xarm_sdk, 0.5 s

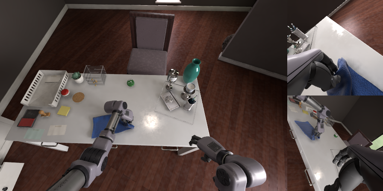R 355 -223 1066, 0 0 -100, 76 64 0, 60, tips 15 9 125, 24 84 125, 5 84 125, -11 40 66, -27 37 60. L 498 199 818, -4 19 -98, -17 97 19, 0, tips 18 -43 123, 22 -59 125, 5 -54 123, -12 -43 56, -28 -40 50. Base. Head 12 60. Camera 225 14 1726, 49 10 -87, 21 -98 0
right.set_servo_cartesian([355.0, -222.5, 1066.3, -179.8, 0.0, 130.1])
right.set_gripper_position(534)
right.move_thumb(15.5, 8.9, 124.5)
right.move_index(23.9, 84.1, 125.4)
right.move_middle(5.0, 84.2, 125.2)
right.move_ring(-11.3, 39.8, 66.3)
right.move_little(-27.0, 37.3, 59.9)
left.set_servo_cartesian([498.2, 198.7, 817.6, 169.0, -0.3, -170.2])
left.set_gripper_position(0)
left.move_thumb(18.4, -42.7, 122.6)
left.move_index(21.5, -59.1, 125.2)
left.move_middle(5.0, -54.0, 123.3)
left.move_ring(-11.8, -43.1, 55.8)
left.move_little(-27.8, -40.2, 50.4)
base.move(0.0, 0.0, 0.0)
head.move(11.9, 59.9)

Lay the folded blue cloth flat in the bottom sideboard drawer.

right.set_servo_cartesian([355.2, -222.9, 1066.3, -179.8, -0.1, 130.1])
right.set_gripper_position(533)
right.move_thumb(15.6, 8.9, 124.5)
right.move_index(23.8, 84.7, 125.4)
right.move_middle(5.0, 85.0, 124.4)
right.move_ring(-11.3, 39.6, 66.6)
right.move_little(-27.0, 37.3, 60.2)
left.set_servo_cartesian([501.4, 182.6, 787.0, 171.5, -0.2, -170.2])
left.set_gripper_position(455)
left.move_thumb(15.1, -12.5, 124.2)
left.move_index(23.4, -79.8, 125.2)
left.move_middle(5.0, -79.6, 125.4)
left.move_ring(-11.5, -40.2, 65.2)
left.move_little(-27.4, -37.6, 58.6)
base.move(-0.1, 0.1, 0.0)
